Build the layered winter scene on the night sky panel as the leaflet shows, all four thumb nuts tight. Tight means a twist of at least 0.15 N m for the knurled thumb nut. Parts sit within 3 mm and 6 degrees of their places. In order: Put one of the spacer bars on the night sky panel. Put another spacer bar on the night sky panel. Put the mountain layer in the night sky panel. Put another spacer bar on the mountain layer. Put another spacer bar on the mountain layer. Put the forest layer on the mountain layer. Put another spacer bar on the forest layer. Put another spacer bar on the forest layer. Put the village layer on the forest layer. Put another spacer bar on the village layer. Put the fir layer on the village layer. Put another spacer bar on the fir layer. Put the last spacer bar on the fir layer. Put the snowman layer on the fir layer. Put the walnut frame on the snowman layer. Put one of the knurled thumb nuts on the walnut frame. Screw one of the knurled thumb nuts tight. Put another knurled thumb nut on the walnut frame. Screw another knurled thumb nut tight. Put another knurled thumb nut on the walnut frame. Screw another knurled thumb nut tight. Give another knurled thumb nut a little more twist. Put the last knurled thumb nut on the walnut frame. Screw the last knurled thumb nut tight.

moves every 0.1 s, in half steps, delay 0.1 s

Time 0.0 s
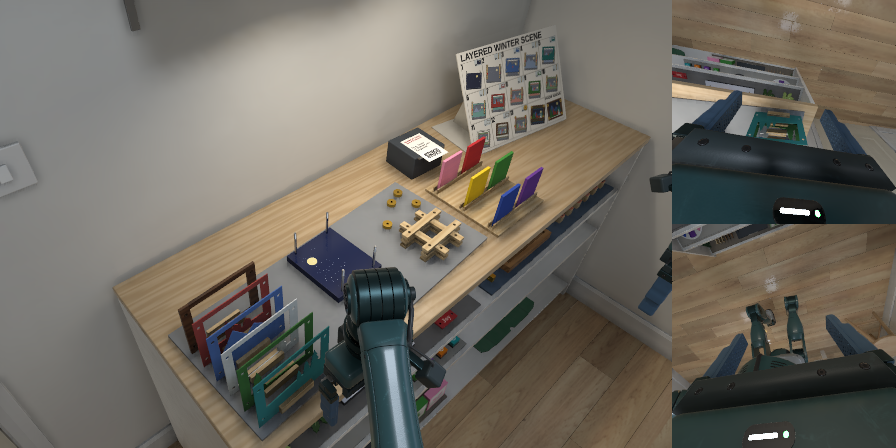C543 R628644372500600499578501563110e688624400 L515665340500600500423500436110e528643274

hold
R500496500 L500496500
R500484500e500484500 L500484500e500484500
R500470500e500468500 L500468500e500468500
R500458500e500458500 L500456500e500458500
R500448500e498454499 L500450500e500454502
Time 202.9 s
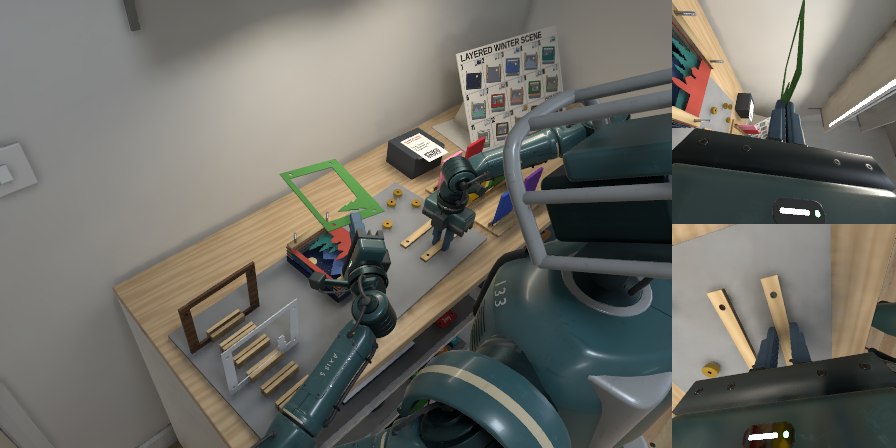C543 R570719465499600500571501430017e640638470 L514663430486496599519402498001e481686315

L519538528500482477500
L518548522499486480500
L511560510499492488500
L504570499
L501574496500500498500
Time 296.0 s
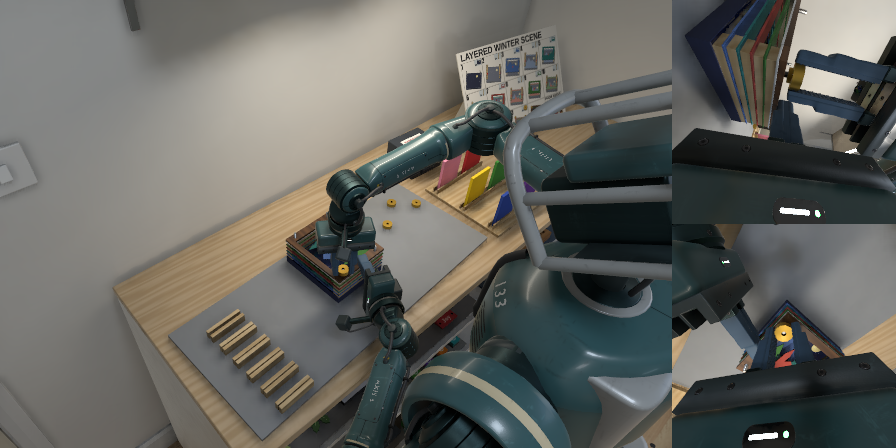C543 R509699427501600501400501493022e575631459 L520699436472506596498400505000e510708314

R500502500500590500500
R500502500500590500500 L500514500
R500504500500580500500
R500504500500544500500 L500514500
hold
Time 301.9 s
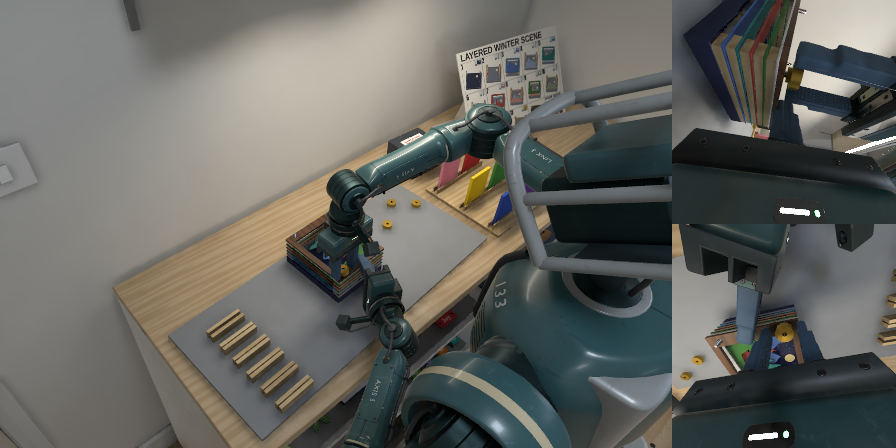C543 R509699426500600501434501425035e576633460 L520699436472505596498400505000e510708314

R500502500500440498500
R498502500498440499500
R498500500498440500500
R500500502500440500500
R500500502500440500500
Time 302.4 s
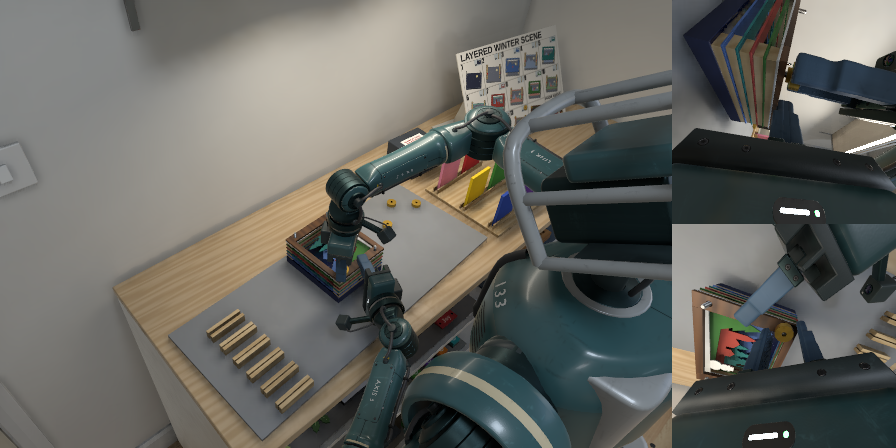C543 R509699426500600500485500401035e576634460 L520699436472505596498400505000e510708314

R498502500500440500500
R500502500500440500500
R500500500498440500500
R499500502498440500500
R499500502500440500500
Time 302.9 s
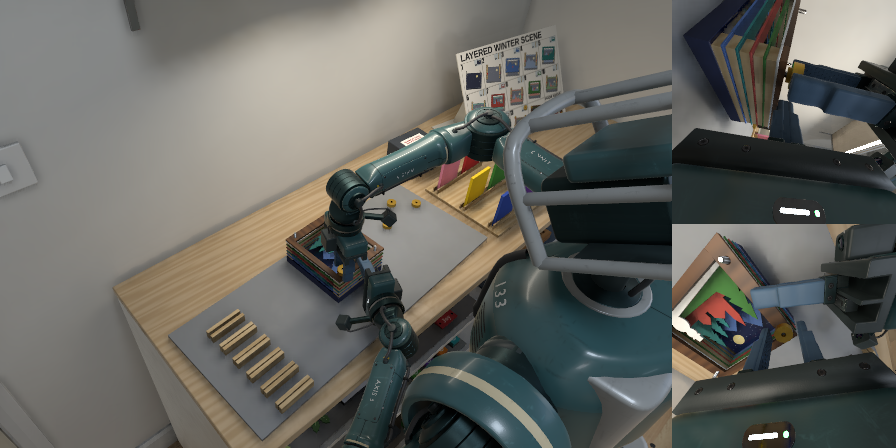C543 R509699426500600500542500409035e576635460 L520699436472505596498400505000e510708314

R500502500500446500500
R500502500500468500500
hold
hold
hold
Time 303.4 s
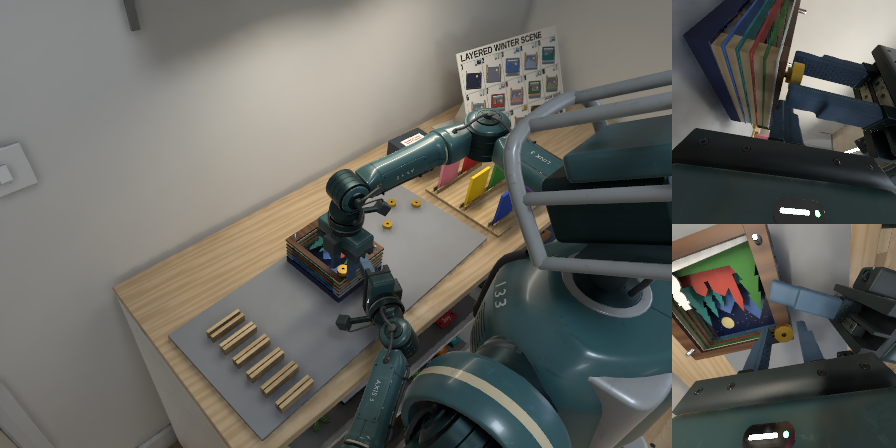C543 R510699426500600500569500427035e576635460 L520699436472505596498400505000e510708314

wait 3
R500500500500500500496
hold
R498500500500500500496
hold
R500502502500500498496
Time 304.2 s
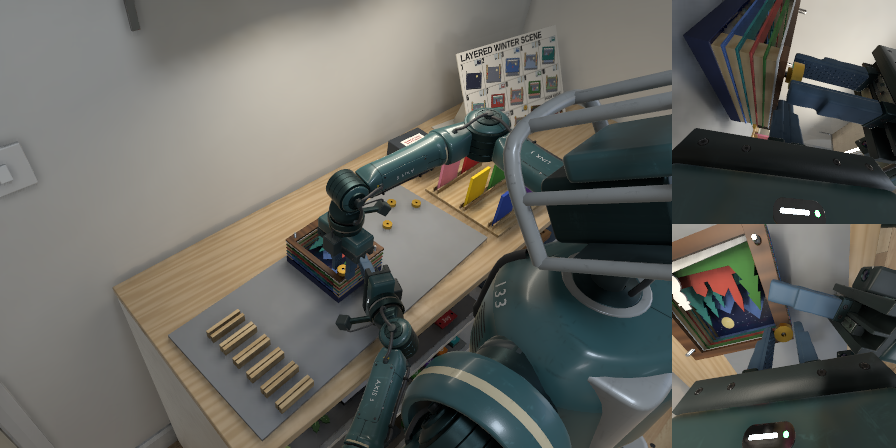C543 R509699426500600500568500427027e576635460 L520699436472505596498400505000e510708314

R500502502
R500502500500500500496
hold
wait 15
R499500502500502500500
R499500502500514500500
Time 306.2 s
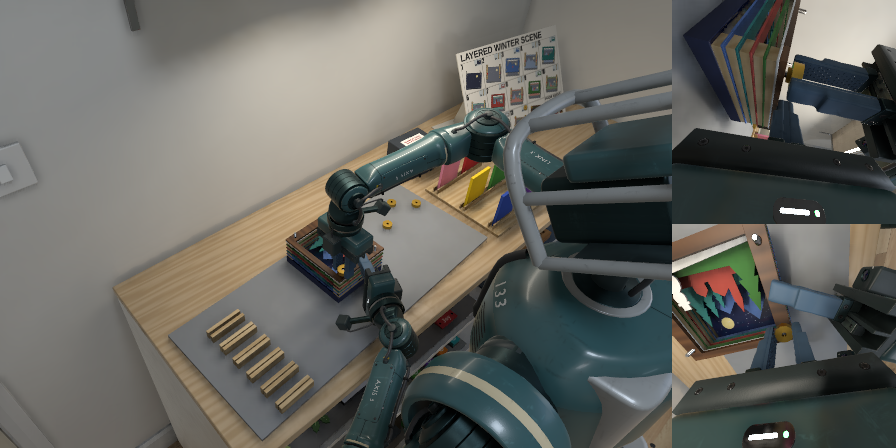C543 R510699426501600500568500427022e576635460 L520699436472505596498400505000e510708314

R498500500500526500500
R498500500500530500500
R499500502500530500500
R499500502500530500500
R499500502500530500500
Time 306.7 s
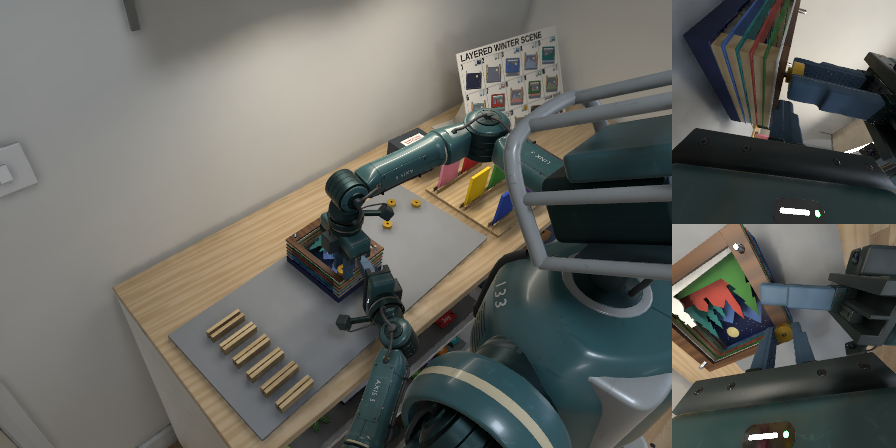C543 R509699426501600500551500414022e576635460 L520699436472505596498400505000e510708314

R500500502500530500500
R500500502500530502500
R500500502500530500500
R500500502500530500500
R499500502500530500500
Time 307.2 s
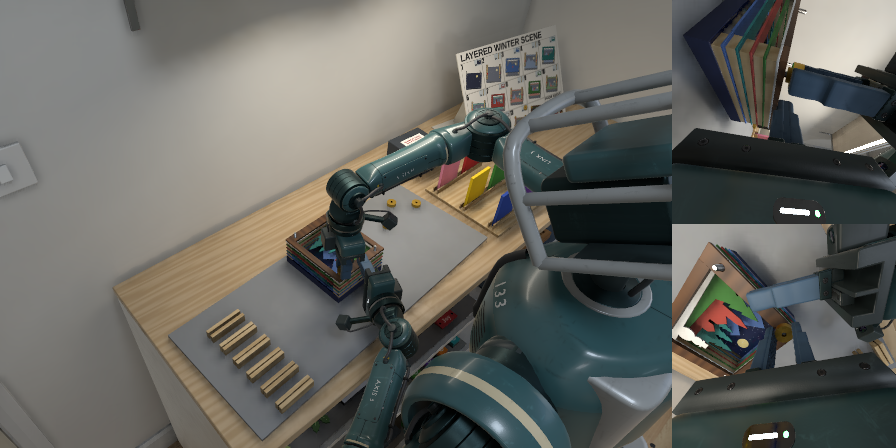C543 R509699426500600500524500403022e576635460 L520699436472505596498400505000e510708314

R498500500500530500500
R498500500500530500500
R499500502500530500500
R500500502502530500500
R500500500502530500500
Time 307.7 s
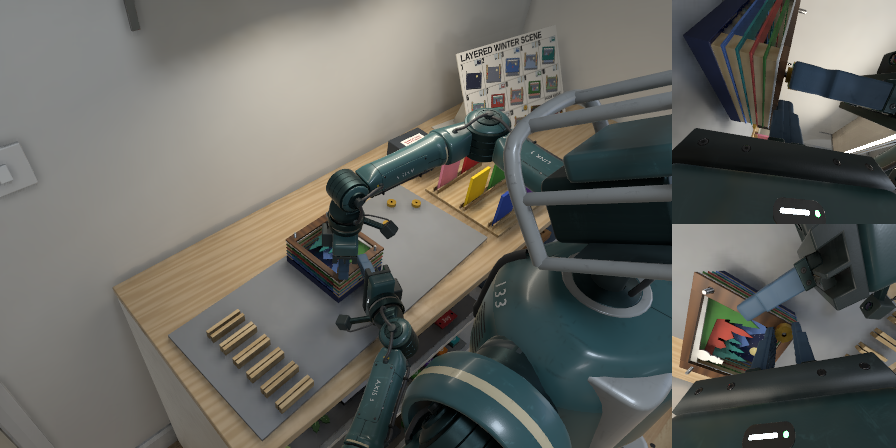C543 R509699426500600500495500400022e576635460 L520699436472505596498400505000e510708314

R500500500500530500500
R500500500500526500500
R500500500500516500500
hold
hold
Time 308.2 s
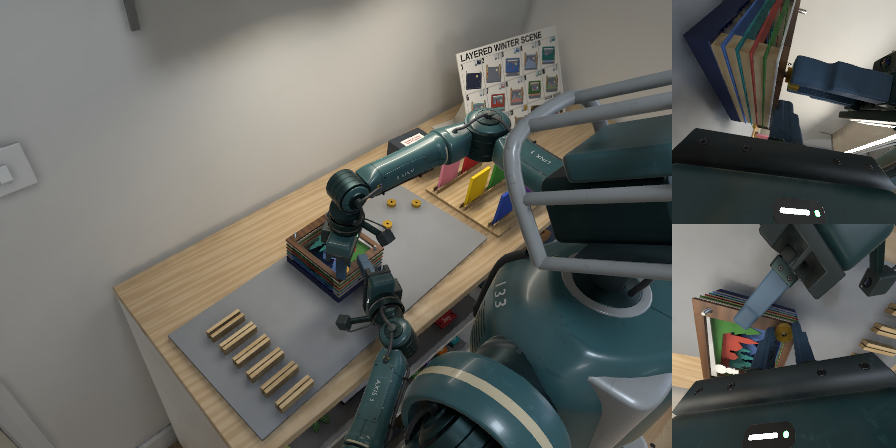C543 R509699426500600500471500404022e576635460 L520699436472505596498400505000e510708314

R500500502500506500500
R500500500500534500500
R500500500500564500500
R500500500500574500500
R500500500500576500500
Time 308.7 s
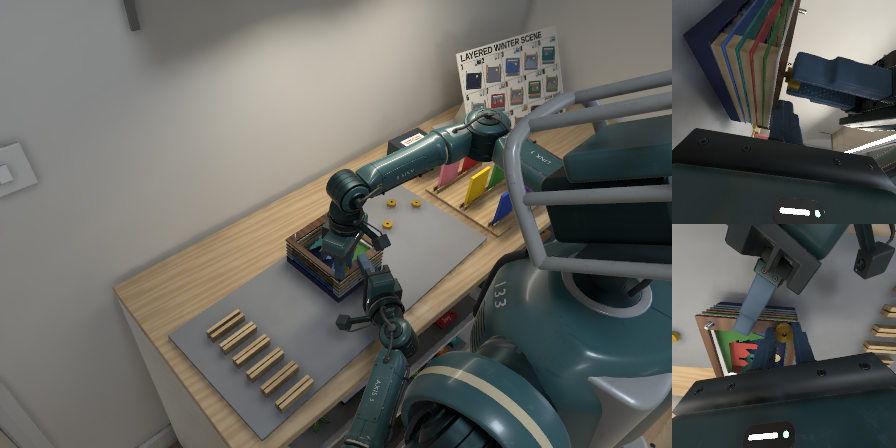C543 R509699426500600500448500415022e576635460 L520699436472505596498400505000e510708314

R500500500502574500500
R500500500502574500500
R500500500500576500500
R500500502500576500500
R500500502500576500500
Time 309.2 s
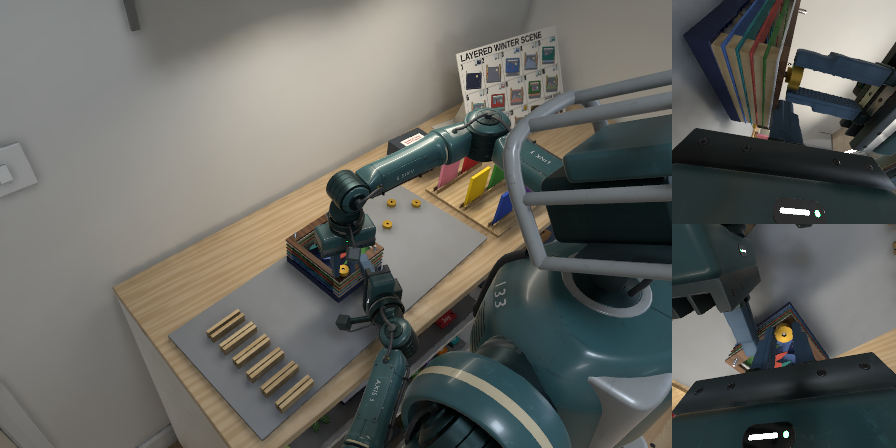C543 R509700426501600501404501471022e576635460 L520699436472505596498400505000e510708314

R500500502500576500500
R500500500500576500500
R500500500500568500500
R500500500500540500500
R500500502500514500500
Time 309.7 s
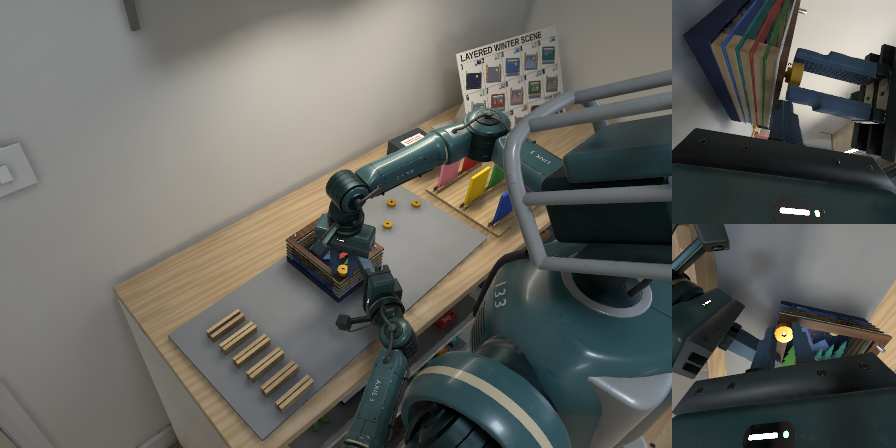C543 R509700426501600500408501540022e576635460 L520699436472505596498400505000e510708314

hold
hold
R500500500500500500514
R500500500500500500513
hold
